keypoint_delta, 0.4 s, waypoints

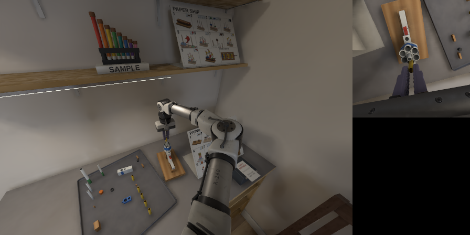R -65 498 574, -1 100 0, -92 -1 -39, 10. Base. Head 0 31. Camera 698, 0 52 85, 100 0 0

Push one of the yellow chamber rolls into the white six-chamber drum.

R500509499496500498504501502 B500500500 E501499
